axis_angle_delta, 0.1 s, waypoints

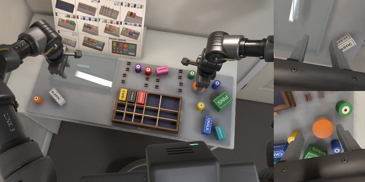R 505 -228 101, 0 1 -100, 97 -24 0, 68. L 593 338 132, 0 0 -100, -97 25 0, 44. Base. Camera 103 57 1113, 35 -2 -93, -8 -100 -1

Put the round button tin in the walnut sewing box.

right position: 0.1 -1.0 -0.5; rotation: -0.50 -0.13 -0.86 0.8
left position: 0.0 0.1 0.0; rotation: -0.02 -0.90 0.44 0.3
base: 0.0 0.0 0.0
